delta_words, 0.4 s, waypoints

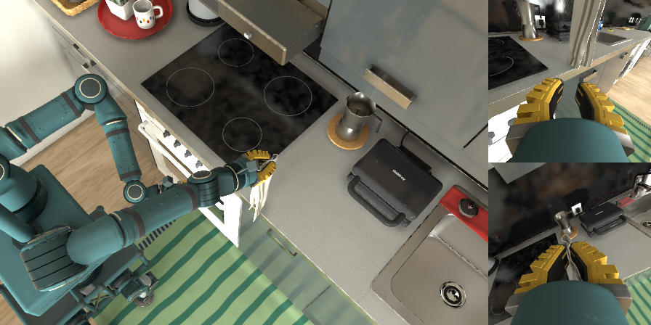R 91 975 489, 78 34 53, 50 18 -85, 1. L -98 1262 514, 98 17 4, 2 7 -100, 21. Camera 2226, 3 89 45, 100 -3 0

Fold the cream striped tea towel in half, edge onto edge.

R left 23 up 13 away 13 tipaway 0 open 1 L left 2 down 3 near 1 ccw 1 tipright 1 close 2
